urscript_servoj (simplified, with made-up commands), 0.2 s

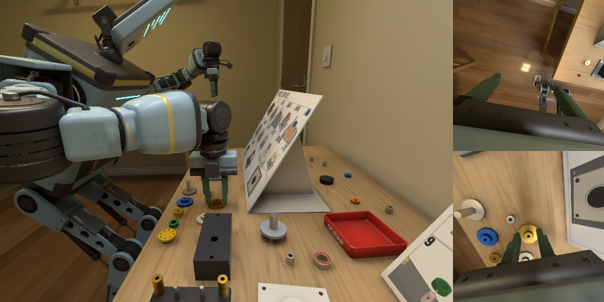R joints 112 55 -85 107 -97 88 -39, 507 -286 20, 0 0 -100, 100 0 0, 32. L joints 136 66 -74 109 105 -114 47, 448 363 248, 0 0 -100, 0 -100 0, 110. Torso joints 309. Base. Camera 570 -757 297, -6 95 -30, 100 5 -5
right: servoj([1.9558, 0.9583, -1.4776, 1.8590, -1.6986, 1.5369, -0.6761])
right: rq_move(180)
left: servoj([2.3692, 1.1549, -1.2915, 1.9009, 1.8262, -1.9866, 0.8126])
left: rq_move(0)
set_torso([0.309])
set_base([0.000, 0.000, 0.0000])

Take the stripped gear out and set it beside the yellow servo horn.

right: servoj([1.9691, 0.9611, -1.4681, 1.8659, -1.6854, 1.5546, -0.6734])
set_base([0.000, 0.000, -0.0005])
